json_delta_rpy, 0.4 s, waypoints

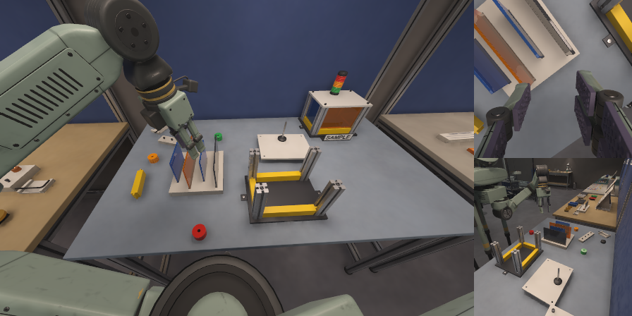R 573 15 234, 13 -16 -98, -77 -64 0, 44. Base. Camera 235 -21 500, 69 -19 -70, -27 -96 0

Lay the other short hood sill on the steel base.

{"arm": {"position": {"x": 70.2, "y": 116.1, "z": -65.8}, "rotation": {"roll": -0.4, "pitch": -0.6, "yaw": 23.7}}}
